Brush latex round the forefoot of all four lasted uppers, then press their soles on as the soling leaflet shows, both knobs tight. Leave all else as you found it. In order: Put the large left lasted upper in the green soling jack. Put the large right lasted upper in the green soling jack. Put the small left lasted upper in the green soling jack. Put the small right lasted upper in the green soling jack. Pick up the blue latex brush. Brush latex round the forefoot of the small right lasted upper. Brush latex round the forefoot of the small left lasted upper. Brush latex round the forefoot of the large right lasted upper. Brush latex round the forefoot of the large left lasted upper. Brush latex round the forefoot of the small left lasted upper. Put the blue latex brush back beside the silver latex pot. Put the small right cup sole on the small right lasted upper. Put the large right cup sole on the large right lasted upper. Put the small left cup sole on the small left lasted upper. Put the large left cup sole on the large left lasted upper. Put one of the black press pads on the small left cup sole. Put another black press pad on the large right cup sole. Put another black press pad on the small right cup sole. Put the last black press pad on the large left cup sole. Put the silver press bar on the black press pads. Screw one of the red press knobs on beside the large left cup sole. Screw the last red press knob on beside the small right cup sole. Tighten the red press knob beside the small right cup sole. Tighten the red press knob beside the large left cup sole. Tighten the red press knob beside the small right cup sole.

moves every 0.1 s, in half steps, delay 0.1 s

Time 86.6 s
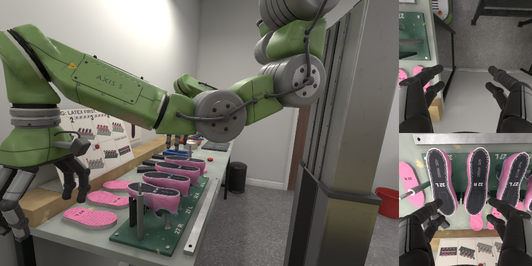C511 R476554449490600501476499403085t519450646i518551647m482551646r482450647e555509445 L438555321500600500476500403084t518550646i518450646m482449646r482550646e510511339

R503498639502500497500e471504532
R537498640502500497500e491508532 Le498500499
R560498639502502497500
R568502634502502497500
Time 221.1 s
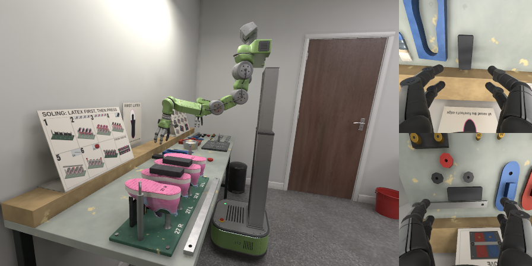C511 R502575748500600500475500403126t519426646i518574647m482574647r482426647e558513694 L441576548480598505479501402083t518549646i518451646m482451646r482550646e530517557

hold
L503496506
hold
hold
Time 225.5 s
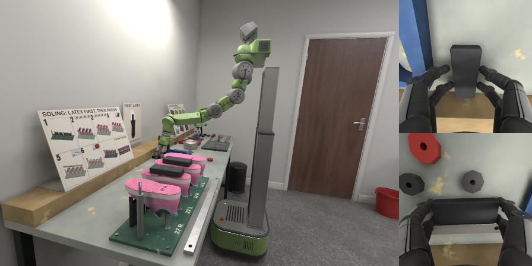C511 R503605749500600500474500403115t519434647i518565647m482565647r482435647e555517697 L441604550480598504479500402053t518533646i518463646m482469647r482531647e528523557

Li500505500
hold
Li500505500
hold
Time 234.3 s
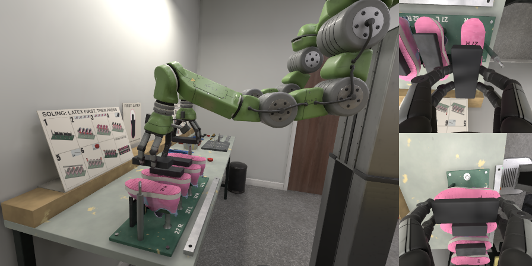C511 R487552460500600500596500472115t519434647i518565647m482565647r482435647e564502467 L468552384479598505476500403041t518529646i518472646m482472646r482529646e556509378

B496510500
B498505500
hold
hold
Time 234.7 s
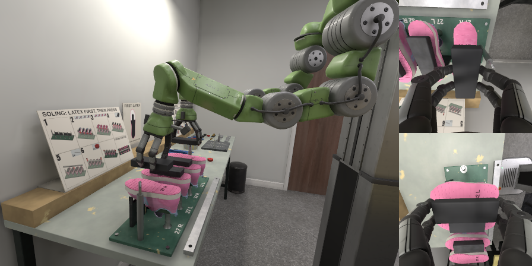C511 R488552458500600500596500472115t519434647i518565647m482565647r482435647e564502464 L468552381480598505476500403041t518529646i518472646m482472646r482529646e557509375

hold
hold
hold
R504520500 L503520502
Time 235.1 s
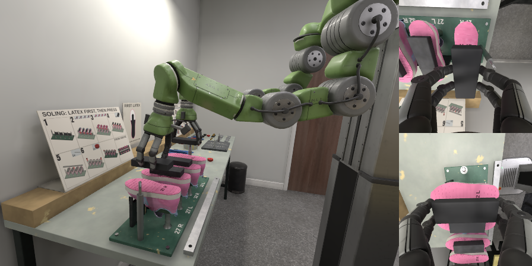C511 R488552458500600500596500472115t519434647i518565647m482565647r482435647e564502464 L468552381479598505476499403041t518529646i518472646m482472646r482529646e557509375

R506546506 L504544505500502500500
R507564508 L505562507
R505562507 L502560508500502500500
R504554505 L503552506
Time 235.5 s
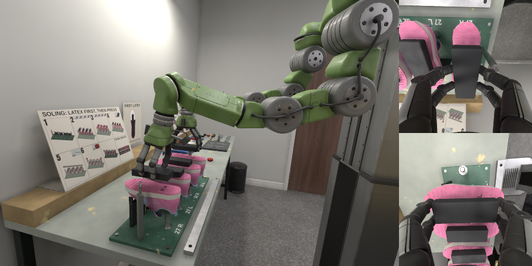C511 R488564459501600500596499472115t519434647i518565647m482565647r482435647e565506465 L468563382480598505475500403041t518529646i518472646m482472646r482529646e558513376

R503538502501502503500 L503536502
R503518502 L504518500
L504504500
R504498500500500500500
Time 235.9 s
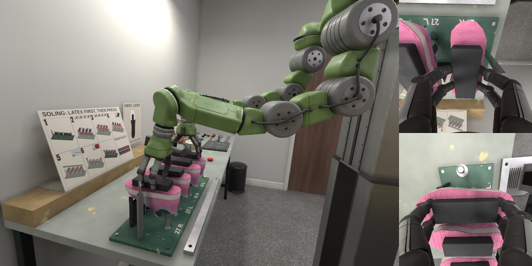C511 R488569459500600500596500471115t519434647i518565647m482565647r482435647e566509465 L468569382480598505475500403041t518529646i518472646m482472646r482529646e558515376

hold
hold
R502500501t500509502i500483503m500482503r500519503 L502500501t500491497i500513497m500514496r500484496
Rt500503500i500494501m500494501r500506501 Lt500497499i500505499m500505499r500495499
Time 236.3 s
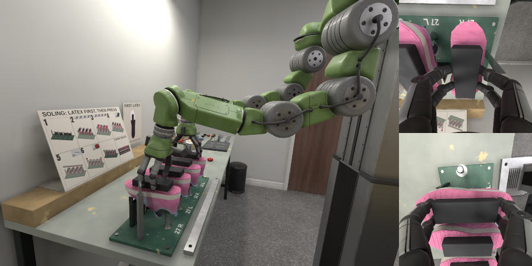C511 R488569459500600500596500471115t519434647i518565647m482565647r482435647e566508465 L469569382480598505475500403041t518529646i518472646m482472646r482529646e558515376

R503502502t500499500i500501500m500501500r500499500 Lt500501500i500499500m500499500r500501500
Rt500499500i500501500m500501500r500499500 Lt500501500i500499500m500499500r500501500
Rt500498500i500502500m500502500r500498500 Lt500502500i500498500m500498500r500502500
R502494501t500498501i500502501m500502501r500498501 L503496502t500502500i500498500m500498500r500502500
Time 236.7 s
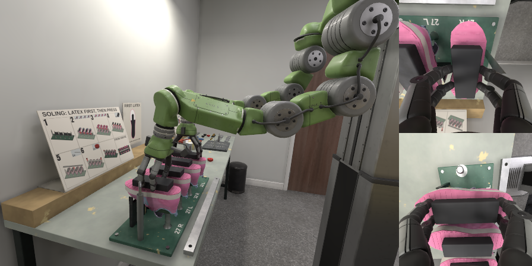C511 R488570459500600500596500471120t519432647i518567647m482568647r482432647e566509465 L469569382480598505475500403045t518531646i518470646m482470646r482531646e558515376

R504466500500506500500t500495500i500505500m500505500r500495500 L503470502t500506500i500494500m500493500r500506500
R510436503500516500500i500505500m500505500 L505440498500496500500t500512500i500489500m500488500r500511500
R522428505499538502500r500497500 L517422489501478498500i500489500m500489500
R532440509500560500500r500498500 L536432481501458494500
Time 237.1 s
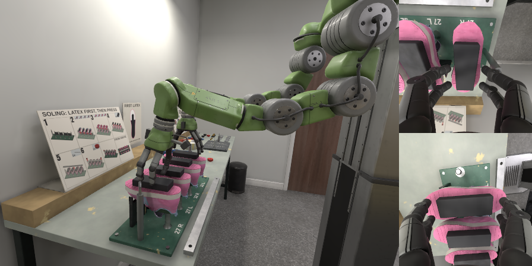C511 R490560459499600500591501459126t519427647i518573647m482573647r482427647e567506465 L470559381480598504480500402064t518541646i518461646m482460646r482540647e559511376

R538460510498574499500i500501500 L548462472500440491500t500502501i500496501r500503500
R538476510498578499500 L553496466501428489500
R540490511499580497500 L555514462501424489500
R537496511499580497500 L553516463504424489500
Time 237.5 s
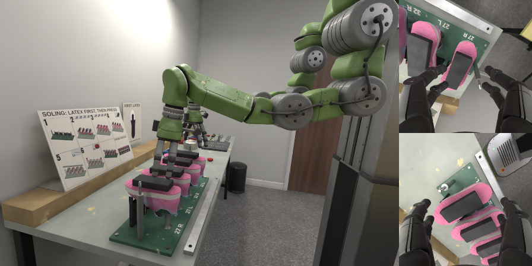C511 R497554461499600500558500418126t519426647i518574647m482574647r482426647e574504466 L480556374486599497527501404070t518543647i518457647m482458646r482543647e565509375

R535500511499580497500 L553516463506424490500
R536502509500578500500 L555516462506424490500
R538502510500578500500 L558518461505424491500
R540504511500578500500 L557524463507426492500
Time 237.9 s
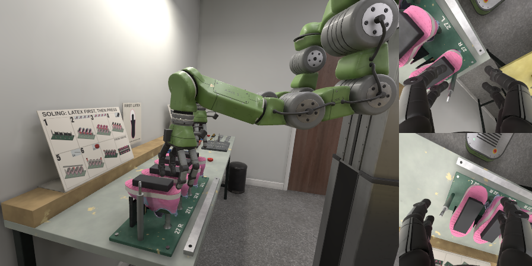C511 R504554463499600500505500400126t519426647i518574647m482574647r482426647e581504467 L491560367494600496573501432070t518543647i518457647m482458646r482543647e571508372

R538506510499578497500 L554538464508426493500
R538510510499578497500 L551556466508430493500
R535512511500578500500 L536580477505450496500
R535510511500578500500 L518590487501474498500
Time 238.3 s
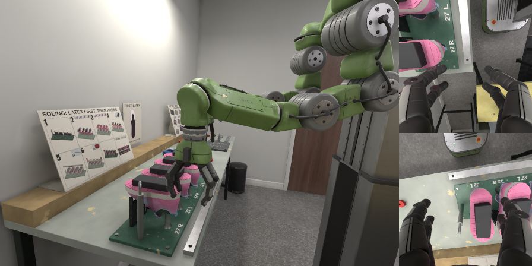C511 R512556465500600500451500413126t519426647i518574647m482574647r482426647e589503468 L501571360500600500596500472070t518543647i518457647m482458646r482543647e577510371

R537510511500578500500 L509580496
R538510510498578499500 L503556499
R538510510498578499500 L502528501
R538508510500578500500 L502508501
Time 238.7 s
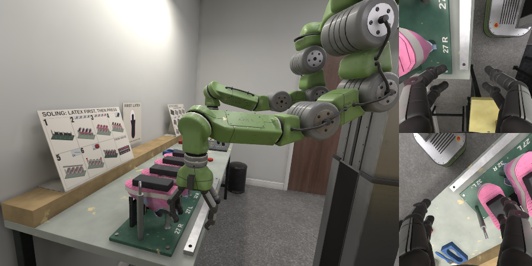C511 R519558467499600500412499452126t519426647i518574647m482574647r482426647e596502469 L501584359500600500597500476070t518543647i518457647m482458646r482543647e578514371

R538510510500578500500
R538516510500578500500
R535540511498574499500
R532566509499566497500 L502500501
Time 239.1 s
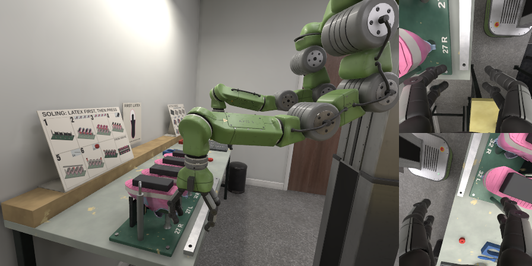C511 R526563469499600500400499505126t519426647i518574647m482574647r482426647e604502469 L502584359500600500597500476070t518543647i518457647m482458646r482543647e578515371

R519584506501542498500
R508588502
R502576501499502502500
R503556499
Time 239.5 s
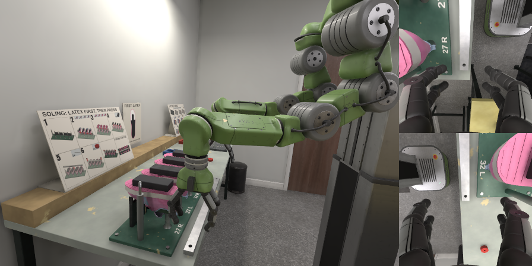C511 R528580470501600500403501524126t519426647i518574647m482574647r482426647e605508470 L501584359500600500597500476070t518543647i518457647m482458646r482543647e578515371

R503530499
hold
hold
hold
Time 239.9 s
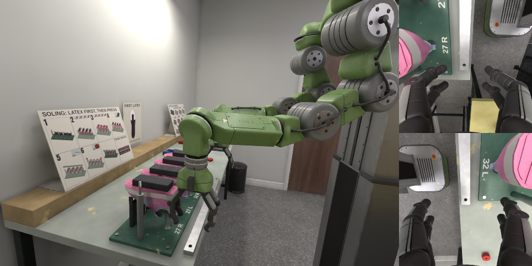C511 R528584470500600500403500524126t519426647i518574647m482574647r482426647e605509470 L501584359500600500597500476070t518543647i518457647m482458646r482543647e578515371

R500500500t500503500i500497500m500498500r500503500 L502502501t500497500i500503500m500503500r500497500
R500502500t500508500i500491500m500492500r500509500 L502504501t500492500i500508500m500509500r500492500
R502504501t500512500i500489500m500489500r500511500 L502506501t500488500i500512500m500512500r500488500
Rt500510499i500490499m500489499r500511499 L502504501t500488500i500512500m500512500r500488500
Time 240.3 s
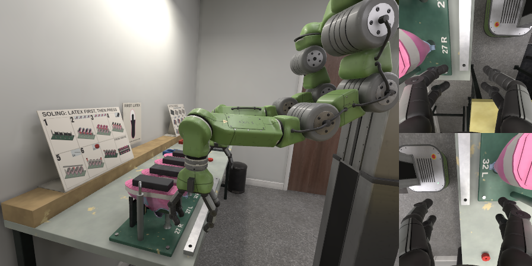C511 R528584470500600500403500524115t519435647i518566647m482566647r482434647e605509470 L501585359500600500597500476056t518536647i518463647m482465646r482536647e578515371

R502502501t500507499i500490499m500490499r500510499 L502504501t500488500i500512500m500511500r500488500
R502502501t500505500i500489500m500489500r500511500 L503504499t500496499i500506499m500506499r500494499
R502504501t500505500i500488500m500488500r500512500 L503506499t500498500i500502500m500501500r500499500
Rt500506500i500488500m500488500r500512500 L502506501t500498499i500503499m500501500r500498500
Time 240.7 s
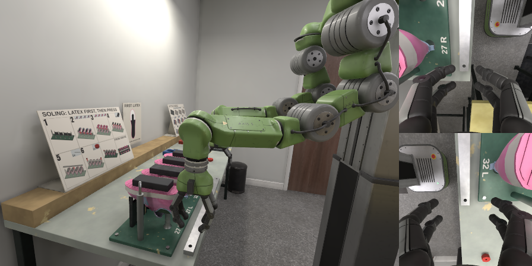C511 R528585470500600500403500524094t519443647i518553647m482552647r482448647e604510470 L502586359500600500597500476037t518527647i518473647m482474646r482527646e578515371

R503502499t500507500i500488500m500488500r500512500 L502506501t500492498i500510497m500509498r500491498
R503502499t500508500i500488500m500488500r500512500 L502506501t500498500i500502500m500501500r500498500
R503504499t500509500i500488500m500488500r500512500 L503506499t500498500i500504500m500504500r500496500
R502502501t500509500i500488500m500488500r500512500 L503504499t500503501i500496501m500497501r500503501
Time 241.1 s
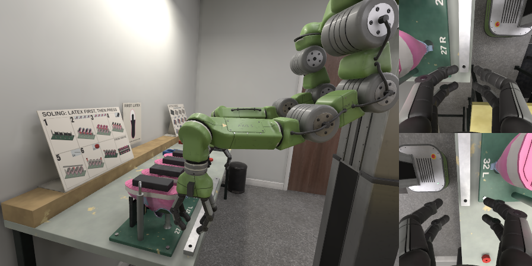C511 R528586469500600500403500524069t519453646i518538647m482538647r482462647e604510470 L502588359500600500597500475029t518523646i518478646m482477646r482523646e578516371

R502502501t500509500i500488500m500488500r500512500 L503504499i500498501
R502502501t500510500i500490500m500490500r500506500 L502506501
R502502501t500512500i500495500m500495500r500505500 L502506501
R502502501t500512500i500496500m500497500r500504500 L503506502
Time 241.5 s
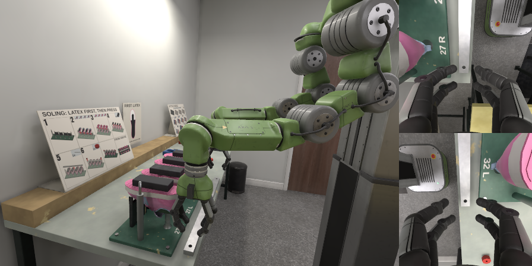C511 R528587470500600500403500524045t519465647i518526647m482526647r482472647e604510470 L501589359500600500597500475032t518524646i518476647m482476646r482524646e577516371

R502504501t500501500m500498500r500502500 L503506502
Rt500503499i500491498m500491498r500509498 L502506501
R503502499t500502500i500499500m500499500r500501500 L502504501
R503502499t500505500i500501500 L503504499
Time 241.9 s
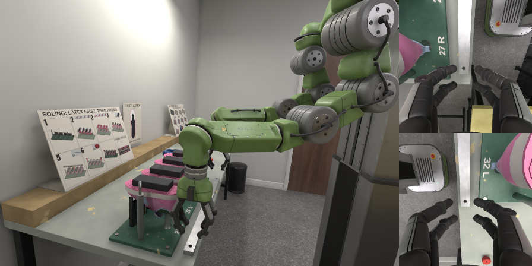C511 R528587470500600500403500524034t519471646i518521646m482521646r482478646e604510470 L501590360500600500597500476033t518524646i518476647m482476646r482524646e577517371

R502504501t500504501 L503506499
R502504501t500503499i500496499m500496499r500505499 L502506501
Rt500501500i500501500m500501500r500499500 L502504501
R503502499r500499500 L500504500
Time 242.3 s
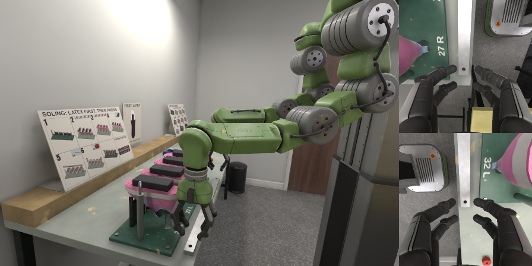C511 R528588470500600500403500524030t519475646i518521646m482521646r482478646e604511470 L502592360500600500597500476033t518524646i518476647m482476646r482524646e577517371

R502502501 L500504500
R502504501 L502504501
R502502501 L502504501
R503502499 L502504501
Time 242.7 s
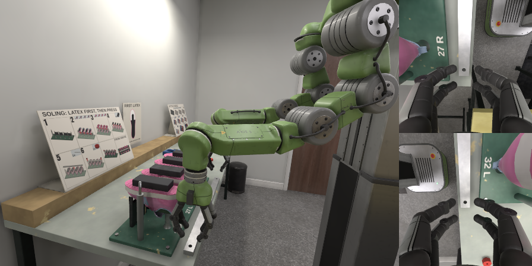C511 R528589470500600500403500524033t519475646i518524646m482524646r482476646e604511470 L501593360500600500597500476033t518524646i518476647m482476646r482524646e577518371

R502502501 L500504500
R502502501 L500504500
R502502501 L502504501
R503504499 L502506501
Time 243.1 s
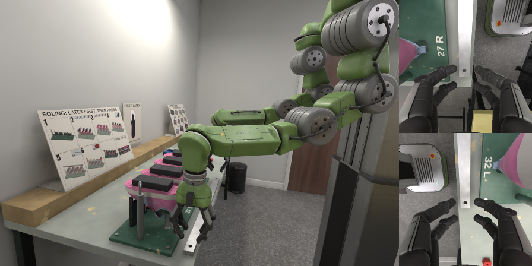C511 R528590470500600500403500524033t519475646i518524646m482524646r482476646e604511470 L501594359500600500597500475033t518524646i518476647m482476646r482524646e577518370

L502506501
R502502501 L502504501
R502502501 L502504501
R502504501 L499504502
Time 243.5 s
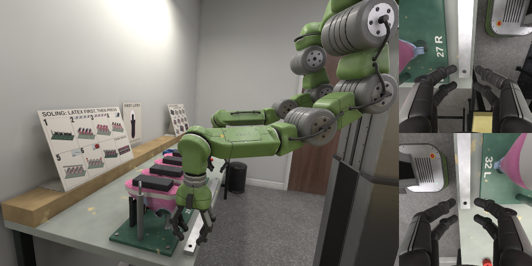C511 R528590470500600500403500524033t519475646i518524646m482524646r482476646e604512470 L501596360500600500597500476033t518524646i518476647m482476646r482524646e576518370

L499504502
R502508501502502501500 L500506500
R502538501 L502520501
R503566499 L499534502
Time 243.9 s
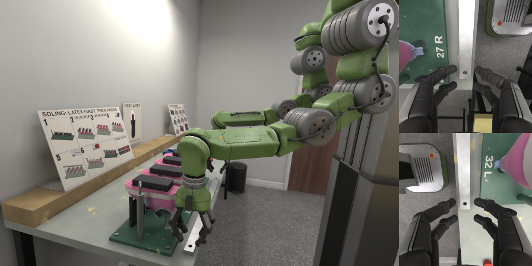C511 R528594470500600500403500525033t519475646i518524646m482524646r482476646e603513470 L501598360500600500597500476033t518524646i518476647m482476646r482524646e575519370

R503568499 L499540502
R500552500 L499534502
R502528501 L503520499
hold
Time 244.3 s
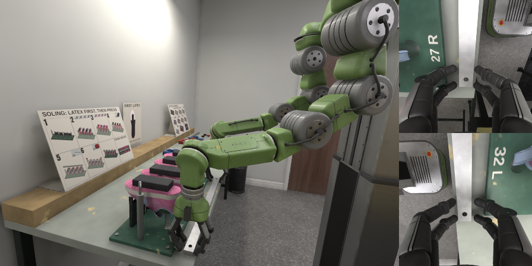C511 R528605470500600500403500525033t519475646i518524646m482524646r482476646e601516469 L500605360500600500597500475032t518525646i518476647m482476646r482524646e574521370

L504500500
Li500499500
Rt500502500i500498500m500498500r500502500 Lt500498500i500503500m500502500r500498500
Rt500505500i500496500m500496500r500504500 Lt500496500i500505500m500504500r500496500
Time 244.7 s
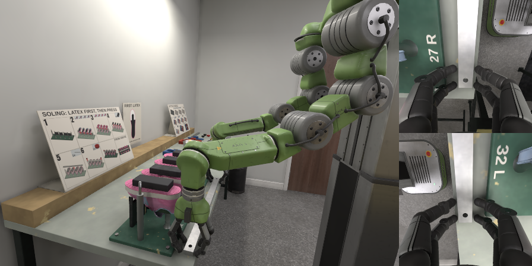C511 R528605470500600500403500525032t519475646i518524646m482524646r482476646e601516469 L500605360500600500597500476032t518524646i518476647m482476646r482524646e574521370

Rm500496500r500504500 Lt500496500r500496500
Rt500505500i500496500m500496500r500504500 Lt500496500i500505500m500504500r500496500
Rt500499500i500496500m500496500r500499500 Lt500501500i500505500m500504500r500496500
Rt500504499i500495499m500495499r500505499 Lt500499500i500501500m500499500r500499500
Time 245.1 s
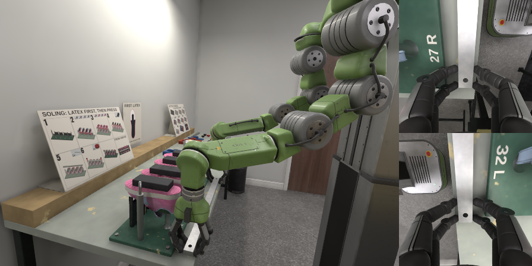C511 R528605470500600500403500525026t519479647i518521647m482521647r482479647e601516469 L500605360500600500597500476026t518521647i518479647m482479646r482521647e574521370

Rt500513496i500483494m500483494r500517494 Lt500491497i500513495m500511496r500488496
Rt500522491i500473487m500473487r500529487 Lt500482493i500524489m500523490r500476490
Rt500523489i500470484m500469484r500532484 Lt500477490i500533484m500532485r500468484
Rt500522490i500470485r500531485
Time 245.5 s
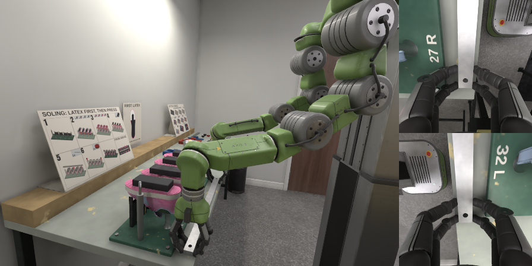C511 R528605470500600500403500525022t519481646i518519646m482519646r482481646e601517470 L500605360500600500597500476022t518519646i518481646m482481645r482519646e574521370

Rm500470485 Lm500530486
R500498500 Lr500470485
hold
R500498500
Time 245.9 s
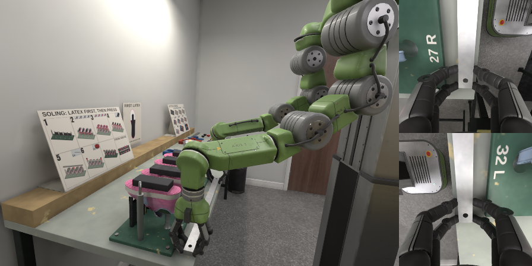C511 R528605470500600500403500524022t519481646i518519646m482519646r482481646e601517469 L500605360500600500597500476022t518519646i518481646m482481645r482519646e574521370

hold
hold
R500476500 L502476501
R503454499 L503454499
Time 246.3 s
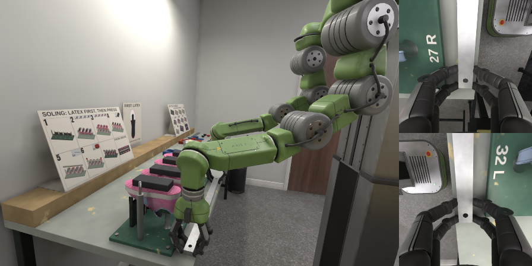C511 R528604470500600500403500524022t519481646i518519646m482519646r482481646e601516470 L501604360500600500597500476021t518519646i518481646m482481645r482519646e574520370

R508432498 L505430498
R515418497 L514418499
R510394499 L510394499
R503376499e509480500 L504376500
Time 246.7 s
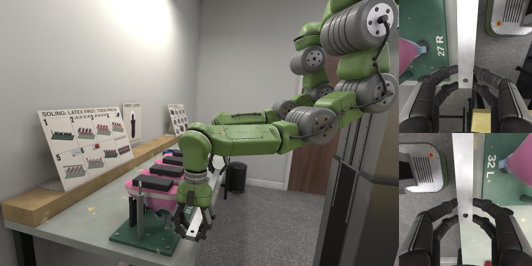C511 R529588469499600500403499524022t519481646i518519646m482519646r482481646e606511469 L502588359499600500597501476021t518519646i518481646m482481645r482519646e578516371

R488370500e491494500 L487368502
R472376505e468490500 L470376504501500498500e482466499
R436398508e427474503 L435400510e429454495
R405420511 L404422513
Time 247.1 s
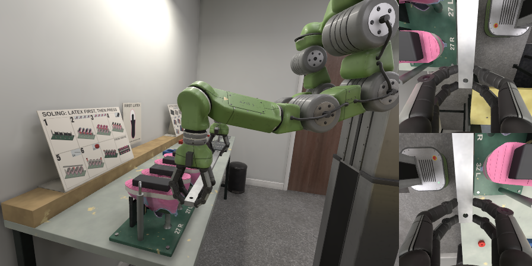C511 R524564470499600500403499524022t519481646i518519646m482519646r482481646e601508470 L496564360499600500597501476021t518519646i518481646m482481645r482519646e572508370

R389440514 L387438515
R394454514 L392454513
R415474512 L414474511
R442492509 L442492509
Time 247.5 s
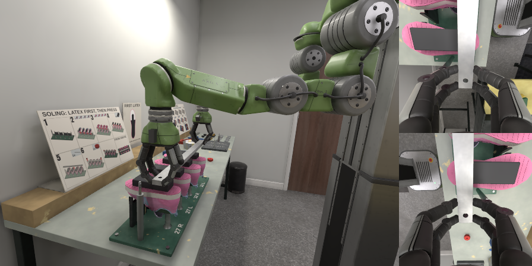C511 R501555472501600500403501524022t519481646i518519646m482519646r482481646e579499470 L474555363501600500597499476021t518519646i518481646m482481645r482519646e551497369

R476502505 L476498507
L496494503
R506496501
hold
